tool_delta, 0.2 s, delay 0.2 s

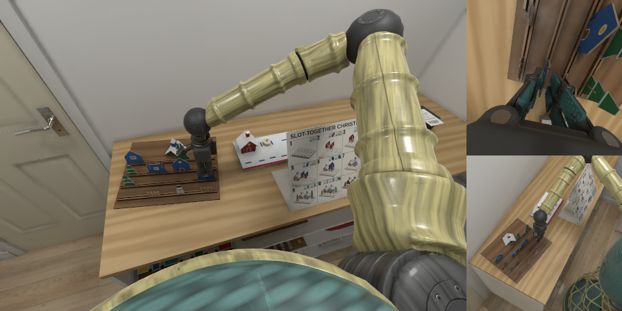R -107 657 511, 0 100 0, -10 0 99, 17. Base. Head -24 49. Camera 742, 0 75 66, 100 0 0

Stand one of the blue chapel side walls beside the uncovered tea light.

R501500515500500500500
